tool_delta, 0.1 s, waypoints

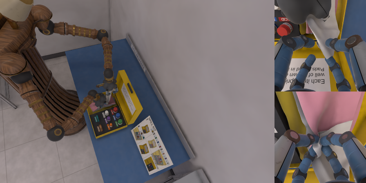R -166 1520 714, 24 95 18, 34 -26 90, 10, tips 0 -16 175, 12 1 173, 1 14 173, -13 0 173. L -95 1364 771, 4 100 2, -93 3 37, 41, tips 0 30 179, 31 0 179, 0 -30 179, -31 0 179. Base. Camera 2392, 10 86 49, 99 -11 0

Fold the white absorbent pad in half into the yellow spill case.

R499496487500499500490t500506497i494499498m499493497r507500497 L501500500500500500501t500500500i500500500m500500500r500500500 B500500500
